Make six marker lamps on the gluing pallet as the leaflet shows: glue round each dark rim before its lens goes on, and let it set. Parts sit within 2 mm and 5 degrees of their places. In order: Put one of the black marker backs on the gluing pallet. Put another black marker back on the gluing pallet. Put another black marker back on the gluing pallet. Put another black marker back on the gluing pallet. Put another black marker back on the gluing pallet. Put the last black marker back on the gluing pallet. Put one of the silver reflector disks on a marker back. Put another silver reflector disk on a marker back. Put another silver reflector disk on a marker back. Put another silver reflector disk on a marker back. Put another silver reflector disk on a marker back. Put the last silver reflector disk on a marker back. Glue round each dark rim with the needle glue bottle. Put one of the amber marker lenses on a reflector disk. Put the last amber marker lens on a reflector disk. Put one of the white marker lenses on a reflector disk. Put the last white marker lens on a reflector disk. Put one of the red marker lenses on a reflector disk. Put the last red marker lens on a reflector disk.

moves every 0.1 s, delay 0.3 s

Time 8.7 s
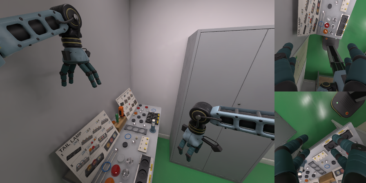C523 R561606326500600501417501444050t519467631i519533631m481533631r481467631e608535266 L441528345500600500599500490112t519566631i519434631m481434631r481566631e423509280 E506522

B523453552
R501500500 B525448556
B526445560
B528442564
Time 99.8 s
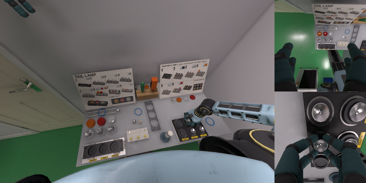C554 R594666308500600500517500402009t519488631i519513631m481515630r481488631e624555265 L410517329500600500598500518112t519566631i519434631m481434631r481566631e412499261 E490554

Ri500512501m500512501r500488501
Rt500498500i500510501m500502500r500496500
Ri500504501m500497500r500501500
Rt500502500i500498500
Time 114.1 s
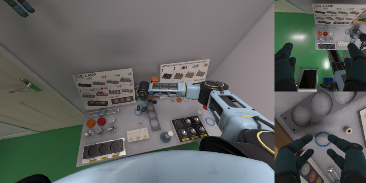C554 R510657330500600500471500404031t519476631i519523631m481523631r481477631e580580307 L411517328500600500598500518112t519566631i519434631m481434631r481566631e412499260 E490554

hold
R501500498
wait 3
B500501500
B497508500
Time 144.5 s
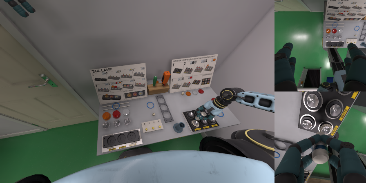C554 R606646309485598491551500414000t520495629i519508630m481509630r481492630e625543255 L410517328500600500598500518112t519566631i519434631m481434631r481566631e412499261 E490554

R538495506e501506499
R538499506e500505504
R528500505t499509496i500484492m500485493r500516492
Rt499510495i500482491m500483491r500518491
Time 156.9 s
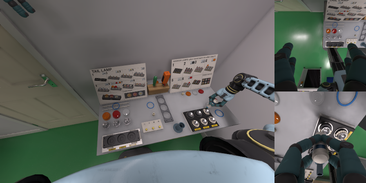C554 R637646332485598491551500414000t520495630i519507631m481508630r481493630e622558272 L410517328500600500598500518112t519566631i519434631m481434631r481566631e411499261 E490554

R509498490
R507498488
R505498487
R503499486
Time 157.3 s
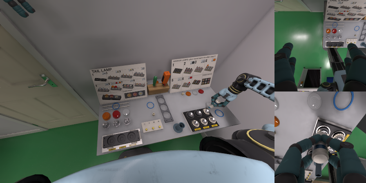C554 R641646332485598491551500414000t520495630i519508631m481508630r481493631e621559272 L410517328500600500598500518112t519566631i519434631m481434631r481566631e411499261 E490554

R500499486
R497499485
R495499486
R492498488
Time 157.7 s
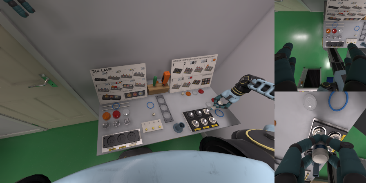C554 R643646328485599492551500414000t520495630i519508631m481508630r481493631e622557270 L410517328500600500598500518112t519566631i519434631m481434631r481566631e411499261 E490554

R491498489
R489499491
R488498493
R488496496
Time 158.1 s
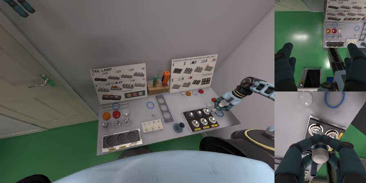C554 R642646324485599492551500414000t520495630i519508631m481508630r481493631e623555267 L410517328500600500598500518112t519566631i519434631m481434631r481566631e411499261 E490554

R487493497
R478492496
R467492493
R460495491e503491488
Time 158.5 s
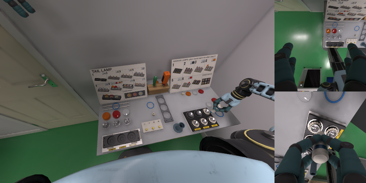C554 R639646322486599492551500414000t520495630i519508631m481508630r481493631e624552265 L410517328500600500598500518112t519566631i519434631m481434631r481566631e411499261 E490554

R460498491t499509496i500484492m500485493r500516492e502493489
R470499493t499510495i500481490m500483491r500518490e502499493
Rt499512494i500479489m500481490r500520489e500500498
Ri500478488m500480489r500521488
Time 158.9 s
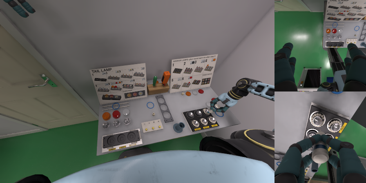C554 R631644321486599492551500414000t520495630i519508631m481508630r481493631e625549262 L410517328500600500598500518112t519566631i519434631m481434631r481566631e411499261 E490554

hold
hold
hold
hold
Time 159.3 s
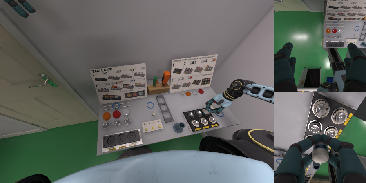C554 R624644320486599491551500414000t520495630i519507631m481508630r481493630e625548260 L410517328500600500598500518112t519566631i519434631m481434631r481566631e412499261 E490554

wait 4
R497502498
R495505497
R491505497
R488503498
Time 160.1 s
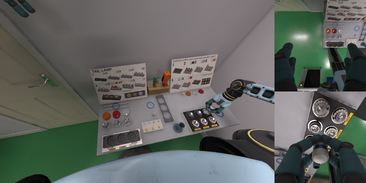C554 R624644320485599491551500414000t520495630i519507631m481508630r481493630e625548260 L410517328500600500598500518112t519566631i519434631m481434631r481566631e411499261 E490554

R486501499
R486500501
R487499504
R489499506t499510495i500482491m500483492r500518491
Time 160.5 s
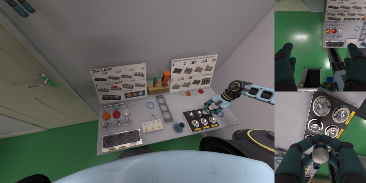C554 R622645319485599491551500414000t520495630i519507631m481508630r481493630e625549260 L410517328500600500598500518112t519566631i519434631m481434631r481566631e411499261 E490554

R491499508t499508496i500485492m500486493r500515493
R492499510
R494499511
R497499512
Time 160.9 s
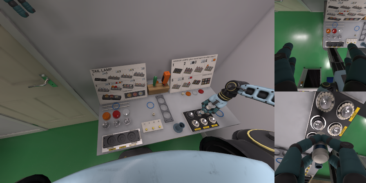C554 R618645321485599491551500414000t520495630i519507631m481508630r481493630e625549261 L410517328500600500598500518112t519566631i519434631m481434631r481566631e412499261 E490554

R499499512t499510495i500482491m500484492r500517491
R502499511t499511494i500480489m500482490r500519489
R505499510t499512493i500478488m500480489r500521488
R507499509
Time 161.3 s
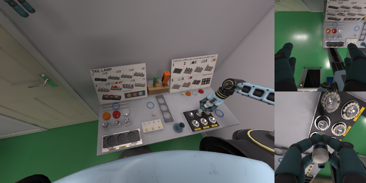C554 R616646324485599491551500414000t520495630i519508631m481508630r481493631e625551263 L410517328500600500598500518112t519566631i519434631m481434631r481566631e412499261 E490554

R509499507t499512494
R510499505
R512499503t499508496i500485492m500486493r500515493
R512498500
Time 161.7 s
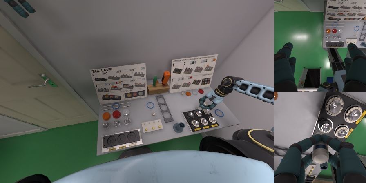C554 R618646328485598491551500414000t520496630i519508631m481508630r481493630e624553266 L410517328500600500598500518112t519566631i519434631m481434631r481566631e412499261 E490554

R512498498
R512498495
R511499493
R509499490
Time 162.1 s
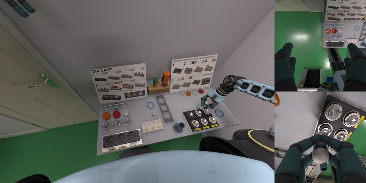C554 R621646329485598491551500414000t520496630i519508631m481508630r481493631e624554267 L410517328500600500598500518112t519566631i519434631m481434631r481566631e411499261 E490554

R507499488
R505499487
R502499486
R500499486
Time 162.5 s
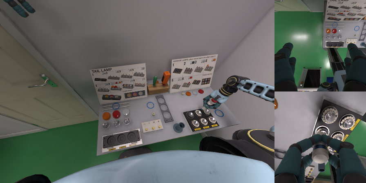C554 R625646328485599491551500414000t520495630i519508631m481508630r481493631e624553266 L410517328500600500598500518112t519566631i519434631m481434631r481566631e411499261 E490554

R497499486
R495499487
R493498487
R491499489
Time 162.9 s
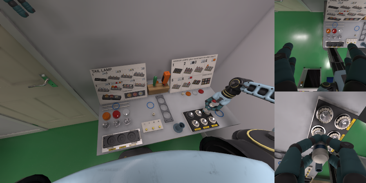C554 R626646324485599492551500414000t520495630i519508631m481508630r481493631e624551264 L410517328500600500598500518112t519566631i519434631m481434631r481566631e411499261 E490554

R489499491
R488498493
R488496496
R487493497
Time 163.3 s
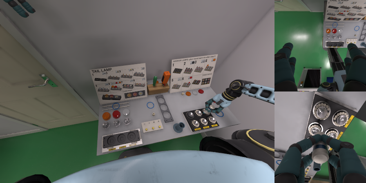C554 R625646321485599492551500414000t520495630i519508631m481508630r481493631e625549261 L410517328500600500598500518112t519566631i519434631m481434631r481566631e411499261 E490554

R478492496t499509495i500482491m500484492r500517491
R467492493t499511495i500480490m500482491r500519490
R460495491t499512494i500478488m500480489r500521488
R460498491
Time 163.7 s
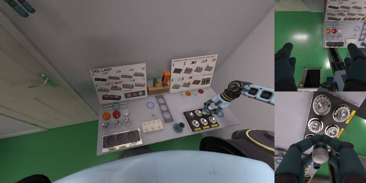C554 R621645319485599492551500414000t520495630i519508631m481508630r481493631e625548260 L410517328500600500598500518112t519566631i519434631m481434631r481566631e411499261 E490554

R471500493
R483500495
hold
Rt499508497i500485493m500487494r500515493
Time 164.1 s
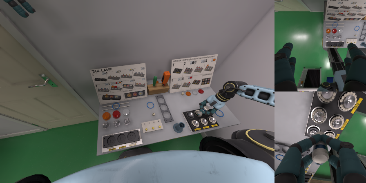C554 R611643317486599492551500414000t520496630i519507631m481508630r481493630e625546258 L410517328500600500598500518112t519566631i519434631m481434631r481566631e411499261 E490554

hold
Rt499508496i500485492
R498499499i500484492m500486493
R497502499
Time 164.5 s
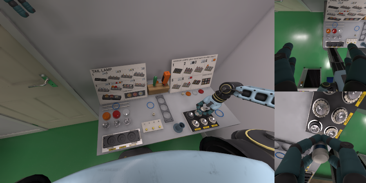C554 R607644316485599491551500414000t520496630i519508631m481508630r481493630e625546258 L411517328500600500598500518112t519566631i519434631m481434631r481566631e412499261 E490554

R496506498
R493506498
R489504498
R487501499
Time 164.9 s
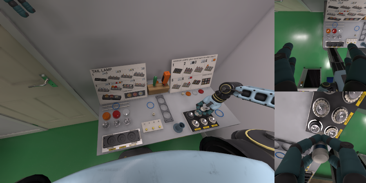C554 R607644317485599491551500414000t520495630i519508631m481508630r481493631e625546259 L410517328500600500598500518112t519566631i519434631m481434631r481566631e412499261 E490554

R486500501
R487499504
R488499506
R490499508
